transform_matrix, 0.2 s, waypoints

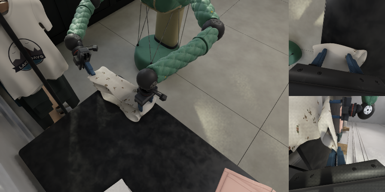R 1028 377 966, 23 95 -23, -25 29 93, 5. L 930 641 858, 0 -1 -100, 100 0 0, 63. Camera 1302 955 1680, -41 -36 -84, -68 74 2
right matrix: -0.939 -0.251 0.234 1.028 0.159 0.285 0.945 0.377 -0.304 0.925 -0.228 0.966; gripper: 0.005
left matrix: -0.004 1.000 0.001 0.930 1.000 0.004 -0.006 0.641 -0.006 0.001 -1.000 0.858; gripper: 0.063

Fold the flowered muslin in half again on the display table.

right matrix: -0.940 -0.248 0.235 1.030 0.163 0.280 0.946 0.371 -0.300 0.928 -0.222 0.959; gripper: 0.000
left matrix: -0.001 1.000 0.002 0.930 1.000 0.001 -0.001 0.642 -0.001 0.001 -1.000 0.855
